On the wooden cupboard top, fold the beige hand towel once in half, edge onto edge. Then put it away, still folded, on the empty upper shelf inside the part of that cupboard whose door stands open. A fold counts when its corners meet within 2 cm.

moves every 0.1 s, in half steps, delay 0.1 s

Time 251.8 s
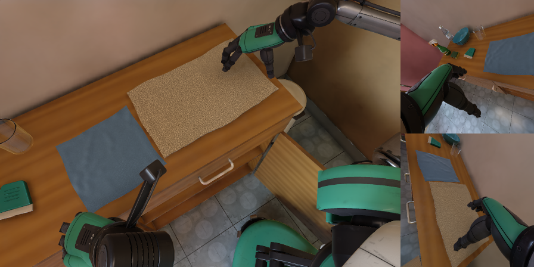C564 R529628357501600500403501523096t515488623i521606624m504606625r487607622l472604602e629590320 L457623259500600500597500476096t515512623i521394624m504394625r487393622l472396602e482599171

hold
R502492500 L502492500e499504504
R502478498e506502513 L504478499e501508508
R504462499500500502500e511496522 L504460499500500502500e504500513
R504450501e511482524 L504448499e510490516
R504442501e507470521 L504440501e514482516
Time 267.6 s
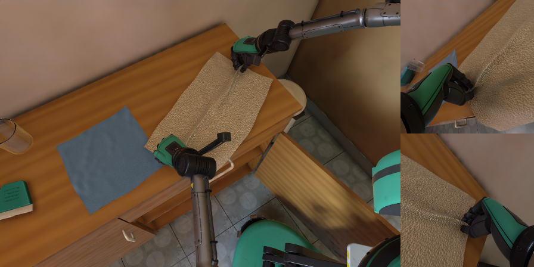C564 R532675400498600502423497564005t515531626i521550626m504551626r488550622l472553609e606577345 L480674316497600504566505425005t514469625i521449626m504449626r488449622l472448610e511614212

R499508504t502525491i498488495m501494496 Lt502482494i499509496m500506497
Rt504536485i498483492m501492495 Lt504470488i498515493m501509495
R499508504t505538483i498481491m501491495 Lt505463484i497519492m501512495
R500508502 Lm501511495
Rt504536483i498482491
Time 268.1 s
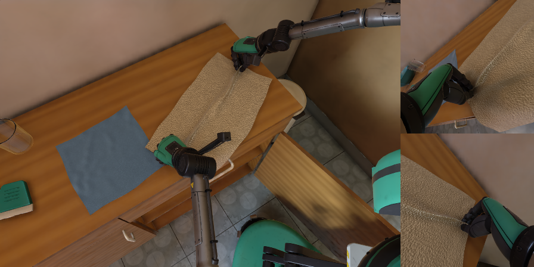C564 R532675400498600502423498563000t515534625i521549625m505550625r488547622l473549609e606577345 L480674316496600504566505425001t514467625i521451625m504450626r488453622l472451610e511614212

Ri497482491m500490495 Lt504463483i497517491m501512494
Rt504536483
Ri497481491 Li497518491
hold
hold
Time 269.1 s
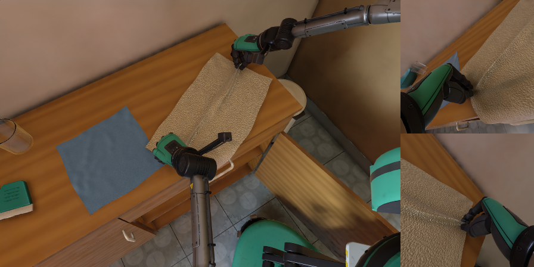C564 R532671401495600504421493561000t516534625i521549625m508550626r488547622l473549609e607574344 L480670316494600507564509424000t515466625i521451625m503450626r488453622l472451610e509613210

R514422484512494518500 L505424491518508513500
R523418477514494518500e523422463 L508420487522508515500e465484449
R533422468513496520500e514414456 L510422485524508517500e467486447
R540432457513498520500 L511432479524506517500e473494448
R548446446512498518500 L514446476522506515500
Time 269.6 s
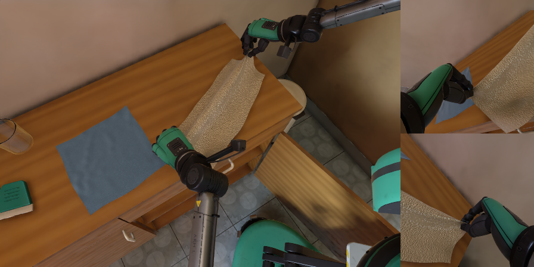C564 R537650396478596516421473555000t516534625i521549625m508550626r488547622l473549609e612556336 L482650314482595526556532423000t515465625i521451625m503450627r488453622l472451610e500610198

R557460437510500516500 L516460472518506513500
R564476430508500513500 L519476468515506510500
R569488423507500511500 L521488467511506508500
R570496419507498511500 L521496465509506505500
R570502417507498511500 L519500464507506505500
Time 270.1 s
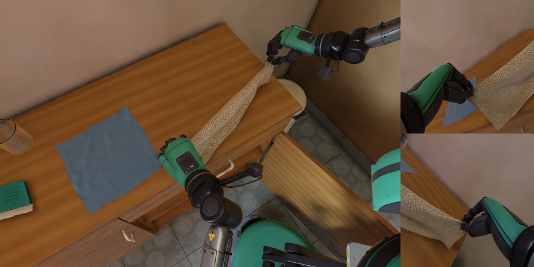C564 R553642378466591525426458552000t516534625i521549625m508550626r488547622l473549609e619541321 L486642306474588540548548427000t515465625i521451625m503449627r488453622l472451610e496612185

R568506419505498511500e515482466 L519502464505506505500
R564508420505496511500e484478484 L519504466506506503500
R559510422505496511500e471484502 L519508468504506501500
R555514423507496511500e464496523 L516512470502506500500
R552516429507494511500e458512543 L516512472502506502500
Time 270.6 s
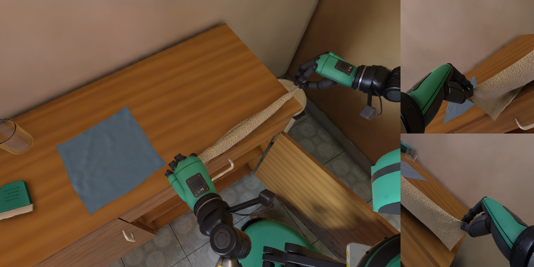C564 R569643358457585530430447548000t516534625i521549625m508550626r488547622l473549609e620536314 L491643297474585546543553427000t515465625i521450625m503449627r488453622l472451610e495616174

R547518436505494509500e454524552 L516514474
R538514447503496508500e474528545 L513510480500504500500
R528510461501496506500 L508506485
R518508474501496504500 L505504491
R508504487
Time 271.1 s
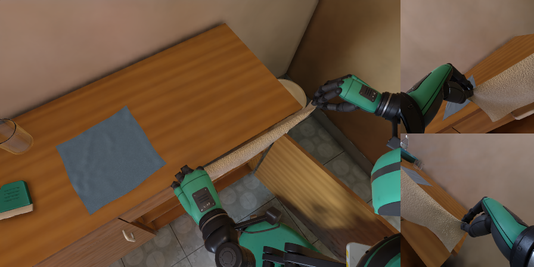C564 R578646344449580532432440542000t516534625i521549625m508550626r488547622l473549609e613540324 L494646292475584547540554426000t515465625i521450625m503449627r488453622l472451610e496618167

R503502496500500500500 L502500498
hold
hold
hold
hold
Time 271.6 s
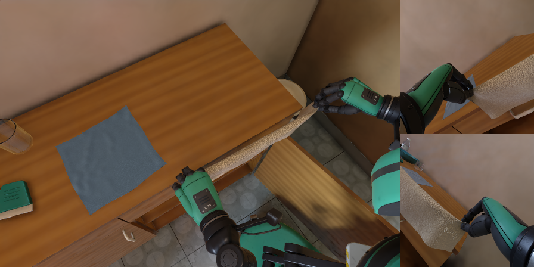C564 R579646343449580532432440542000t516534625i521549625m508550626r488547622l473549609e613542325 L494646292475584547540554426000t515465625i521450625m503449627r488453622l472451610e496619167

hold
hold
hold
hold
hold
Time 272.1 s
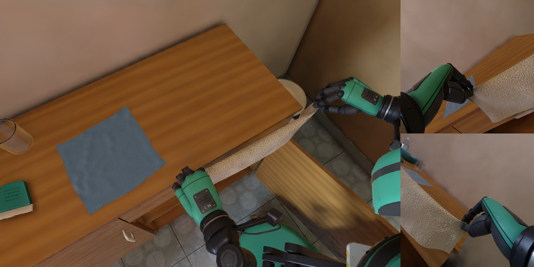C564 R579646343449580532432440542000t516534625i521549625m508550626r488547622l473549609e613542325 L494646292475584547540554426000t515465625i521450625m503449627r488453622l472451610e496618167

hold
hold
hold
hold
hold
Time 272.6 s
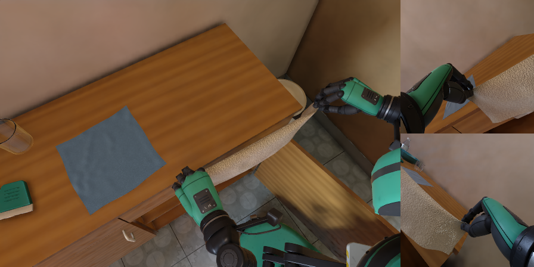C564 R579646343449580532432440542000t516534625i521549625m508550626r488547622l473549609e613542325 L494646292475584547540554426000t515465625i521450625m503449627r488453622l472451610e496618167

hold
hold
hold
hold
hold
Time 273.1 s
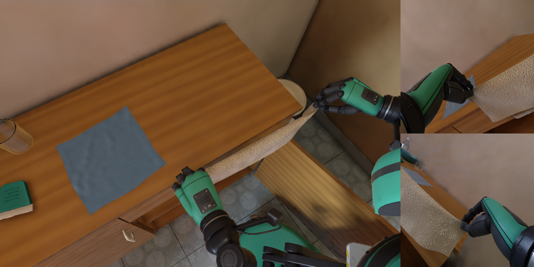C564 R579646343449580532432440542000t516534625i521549625m508550626r488547622l473549609e613542325 L494646292475584547540554426000t515465625i521450625m503449627r488453622l472451610e496619167

hold
hold
hold
hold
hold
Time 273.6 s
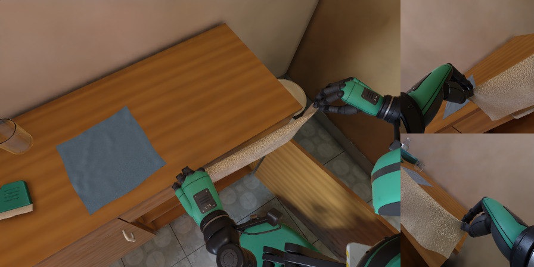C564 R579646343449580532432440542000t516534625i521549625m508550626r488547622l473549609e613542325 L494646292475584547540554426000t515465625i521450625m503449627r488453622l472451610e496619167

hold
hold
hold
hold
hold
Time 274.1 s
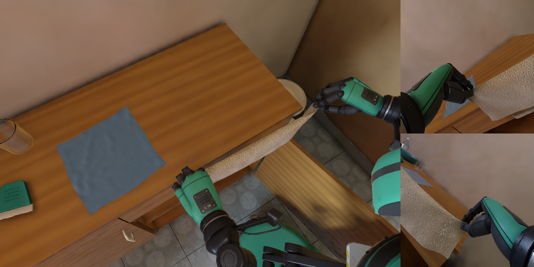C564 R579646343449580532432440542000t516534625i521549625m508550626r488547622l473549609e613542325 L494646292475584547540554426000t515465625i521450625m503449627r488453622l472451610e496619167

hold
hold
hold
hold
hold
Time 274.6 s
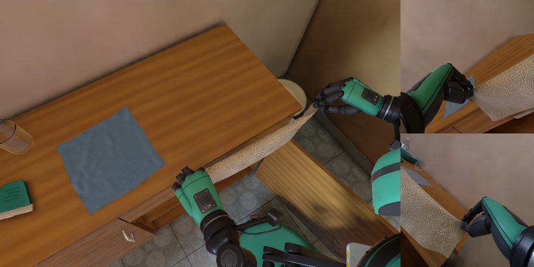C564 R579646343449580532432440542000t516534625i521549625m508550626r488547622l473549609e613542325 L494646292475584547540554426000t515465625i521450625m503449627r488453622l472451610e496619167

hold
hold
R500506500498500498500 L500506502
R498514502498502498500 L498516502502500500500e502504500
R495526505497504495500 L497528506
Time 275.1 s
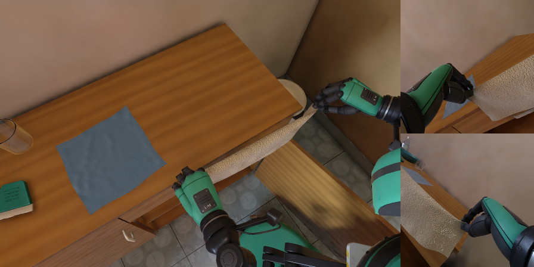C564 R579647343450580531432441543000t516534625i521549625m508550626r488547622l473549609e613542325 L494647292475584547540554426000t515465625i521450625m503449627r488453622l472451610e496619167

R492536511497506494500 L492536511
R485544520497510494500 L489544523500502502500
R479548531497512494500 L481548532
R472546542497514495500 L476550545502500500500
R466544552498516498500 L468546554
